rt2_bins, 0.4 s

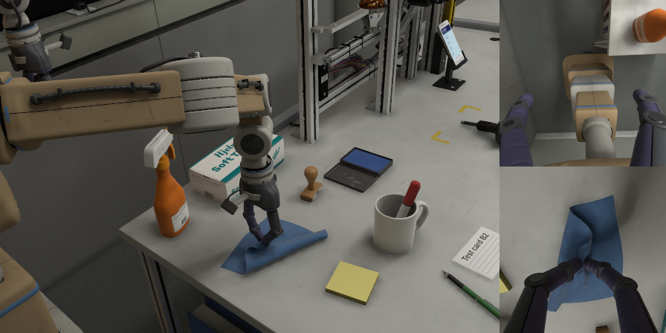R 436 -367 43, 0 0 -100, 10 99 0, 0, tips 0 -8 146, 0 7 146. L 281 46 275, 0 0 -100, 0 -100 0, 126, tips 0 75 146, 0 -74 147. Camera -85 -869 693, 59 59 -55, 66 -75 -9

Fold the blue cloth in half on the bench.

0 122 137 128 128 128 184 254 128 128 128 128 128 128 128 128 128 128 128 128 0 128 128 128 128 128 128
